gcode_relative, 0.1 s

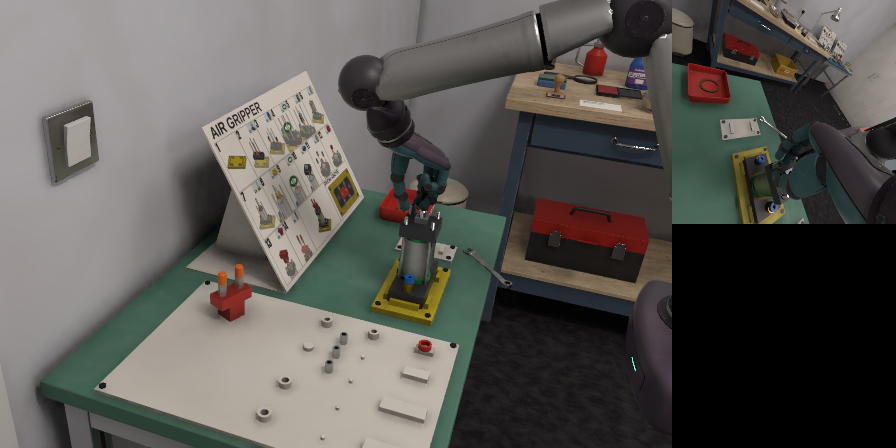R 514 -60 153, -1 0 -100, -71 -71 1, 14, tips 15 32 124, 24 61 125, 6 62 125, -10 40 66, -22 39 59. Base. Camera 344 881 588, 27 -85 -46, -94 -33 6

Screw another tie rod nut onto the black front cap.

G91 G1 X-0.4 Y-0.2 Z5.7 A0.0 B0.0 C0.0 S14.7
